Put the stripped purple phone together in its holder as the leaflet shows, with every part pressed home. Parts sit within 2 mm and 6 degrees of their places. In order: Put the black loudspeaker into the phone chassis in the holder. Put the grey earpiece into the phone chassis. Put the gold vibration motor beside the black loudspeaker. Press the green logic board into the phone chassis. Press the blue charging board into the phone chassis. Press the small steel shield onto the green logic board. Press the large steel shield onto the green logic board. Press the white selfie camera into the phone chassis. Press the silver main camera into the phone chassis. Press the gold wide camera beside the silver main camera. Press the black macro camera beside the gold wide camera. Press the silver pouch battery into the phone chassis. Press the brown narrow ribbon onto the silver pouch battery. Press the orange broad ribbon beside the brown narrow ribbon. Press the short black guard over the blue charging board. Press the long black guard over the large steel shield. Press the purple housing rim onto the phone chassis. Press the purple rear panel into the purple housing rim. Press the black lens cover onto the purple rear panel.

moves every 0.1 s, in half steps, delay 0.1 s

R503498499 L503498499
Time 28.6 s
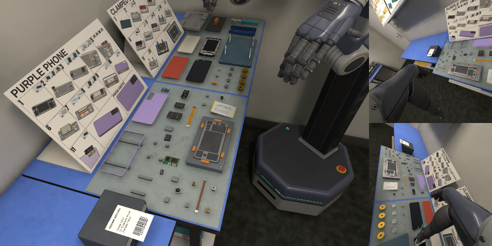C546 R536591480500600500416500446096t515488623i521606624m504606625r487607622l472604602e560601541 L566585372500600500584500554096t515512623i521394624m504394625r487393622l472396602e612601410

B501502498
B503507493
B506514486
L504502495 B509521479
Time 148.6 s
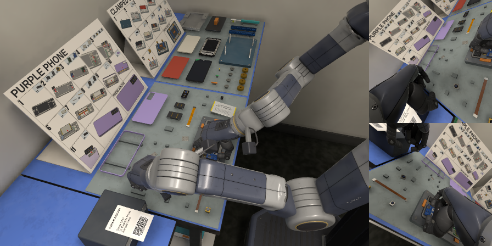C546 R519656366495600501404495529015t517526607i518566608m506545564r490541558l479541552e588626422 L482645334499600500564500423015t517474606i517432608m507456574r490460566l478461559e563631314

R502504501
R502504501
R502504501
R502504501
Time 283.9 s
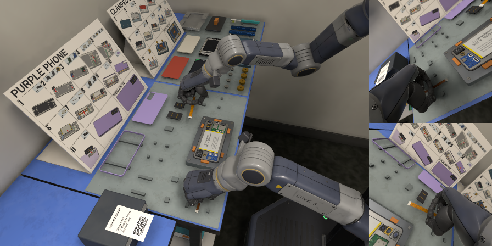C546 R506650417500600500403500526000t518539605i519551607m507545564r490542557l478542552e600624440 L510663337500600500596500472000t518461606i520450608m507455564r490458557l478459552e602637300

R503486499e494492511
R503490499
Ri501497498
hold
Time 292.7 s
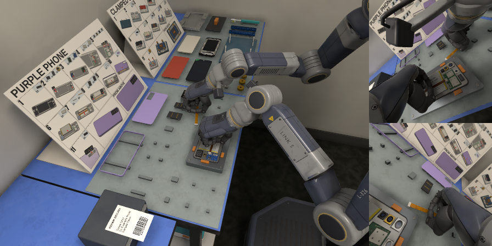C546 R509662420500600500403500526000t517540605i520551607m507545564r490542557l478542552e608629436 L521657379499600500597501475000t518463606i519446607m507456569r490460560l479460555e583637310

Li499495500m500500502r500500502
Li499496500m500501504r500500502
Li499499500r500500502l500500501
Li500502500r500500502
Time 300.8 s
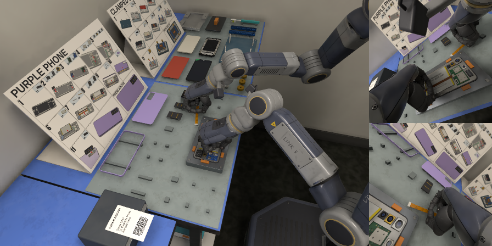C546 R509662420500600500403500526000t517540605i520551607m507545564r490542557l478542552e608629436 L520657374500600500598500479000t518460606i519450607m507456564r490457557l478459552e586637308

hold
L503510499
hold
L503508499
hold
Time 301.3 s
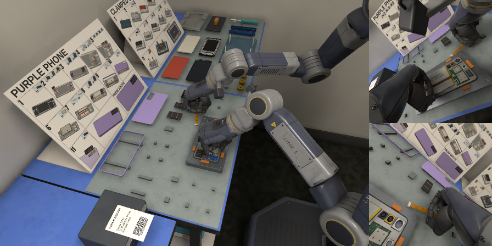C546 R509662420500600500403500526000t517540605i520551607m507545564r490542557l478542552e608629436 L520657374500600501598500479000t518460606i519450607m507456564r490457557l478459552e586637308

hold
hold
L501488496
L498468493
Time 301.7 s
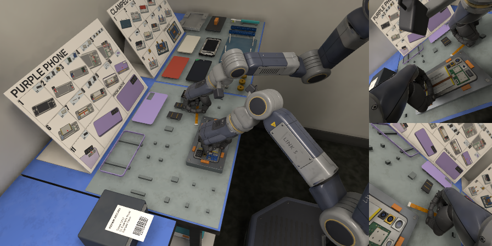C546 R509662420500600500403500526000t517540605i520551607m507545564r490542557l478542552e608629436 L520657374500600500598500479000t518460606i519450607m507456564r490457557l478459552e586637308

L487462489500502500500
L477470483
L460480475500504500500
L446488467
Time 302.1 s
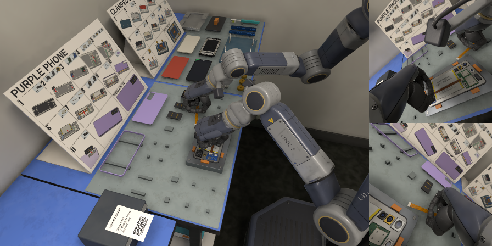C546 R509662420500600500403500526000t517540605i520551607m507545564r490542557l478542552e608629436 L516650371501600500597499477000t518460606i519449607m507456564r490457557l478459552e583637310

L442496461499504502500
L444502462499506502500
L446504463500504500500
L446504467500504500500
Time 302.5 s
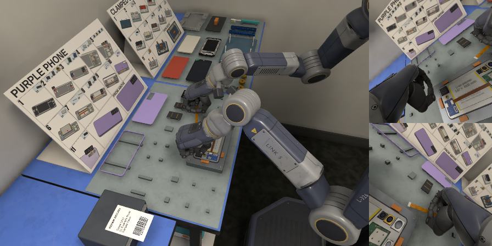C546 R509662420500600500403500526000t517540605i520551607m507545564r490542557l478542552e608629436 L503650363500600499596499473000t518460606i519449607m507456564r490457557l478459552e580636311

L450508469
L454512468500504500500
L459512472
L466512477501504503500
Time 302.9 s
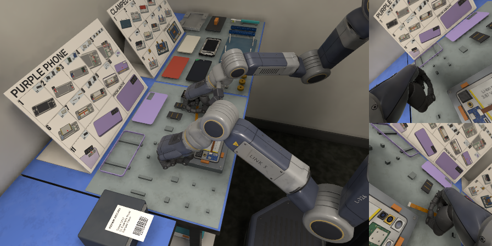C546 R509662420500600500403500526000t517540605i520551607m507545564r490542557l478542552e608629436 L492652356501600499596499471000t518460606i519449607m507456564r490457557l478459552e576636312

L481506489
hold
hold
hold
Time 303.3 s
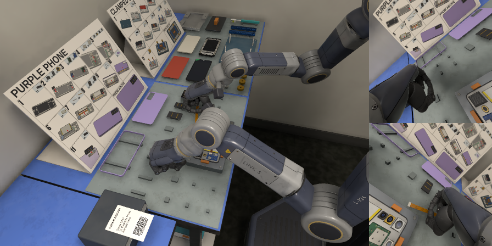C546 R509662420500600500403500526000t517540605i520551607m507545564r490542557l478542552e608629436 L488653354500600500595500469000t518460606i519449607m507456564r490457557l478459552e575635312

hold
R503500499
Rt501500500i499500499m500499503r500500502l501499501
Rt500495501i499507500m500499507l501498503
Rt500492502i498511500m500499509r500499504l501498506
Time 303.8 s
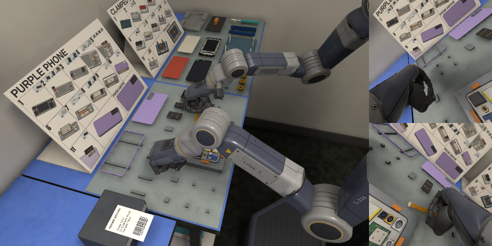C546 R509662420500600500403500526000t517540605i520551607m507545565r490542557l478541552e608629436 L489653354500600500595500469000t518460606i519449607m507456564r490457557l478459552e575635312

Rt500492502i499510501r500499503l500500504
Rt500493502r500499503l500500503
R503500499t500495501i500502500m500500502r500500502l500500502
Rt500495501r500500502
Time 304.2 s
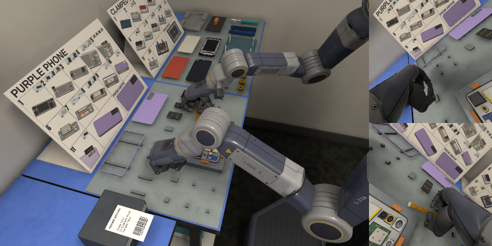C546 R509662420500600500403500526005t518533606i518562608m507543573r490541562l478540557e608629436 L489653354500600500595500469000t518460606i519449607m507456564r490457557l478459552e575635312

Rr500500502
Rt500498501r500500502
Rt500502500
Rr500499501
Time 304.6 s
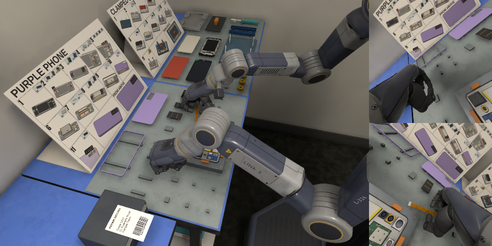C546 R510663419500600500403500526009t517529607i518563608m507543575r490541565l479540559e608629436 L489653354500600500595500469000t518460606i519449607m507456564r490457557l478459552e575635312

R501494498r500499501
R501492498499498502500
R501494496500494500500
R502498494500490500500
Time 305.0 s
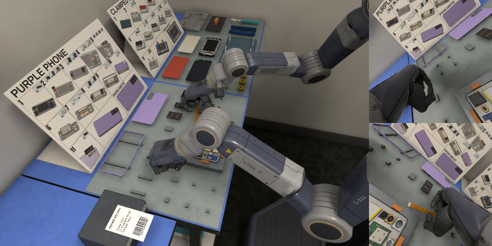C546 R509662419500600500403500525007t517531607i518563608m507543575r490540566l479540559e608629436 L489653354500600500595500469000t518460606i519449607m507456564r490457557l478459552e575635312

R503498492500486500500e502494511
R503498491500484500500
R503500491500486500500
R503500491498488499500
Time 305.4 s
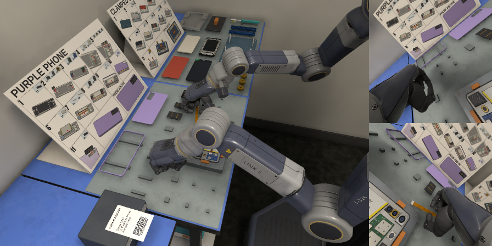C546 R510662418500600500401500515007t517531607i518563608m507543575r490540566l479540559e609628438 L489653354500600500595500469000t518460606i519449607m507456564r490457557l478459552e575635312

hold
R503498499500498500500
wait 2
R501500498
R501504498500498500500
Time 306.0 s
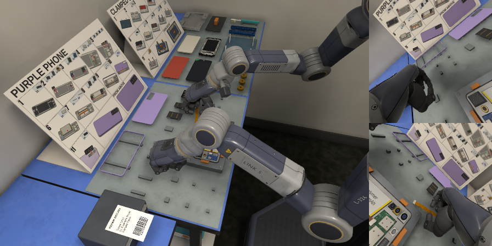C546 R510662417500600499401501510007t517531607i518563608m507543575r490540566l479540559e609628438 L489653354500600500595500469000t518460606i519449607m507456564r490457557l478459552e575635312

R503506499
R503504499
hold
R500500500
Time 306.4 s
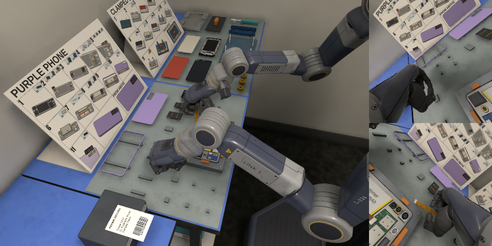C546 R510663417501600499400501510007t517531607i518563608m507543575r490540566l479540559e609628438 L489653354500600500595500469000t518460606i519449607m507456564r490457557l478459552e575635312

hold
R503500499
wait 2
Rt500504500i500496501
hold
R501502498i500495500
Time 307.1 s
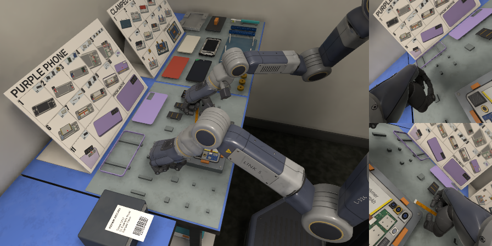C546 R510663417500600499400500510006t517532607i518562608m507543575r490540566l479540559e609628438 L489653354500600500595500469000t518460606i519449607m507456564r490457557l478459552e575635312

Rt500502500i501495500
R503502499t500502500i501495500
Rt500502500i501495501
R503500499t500500499i499500500
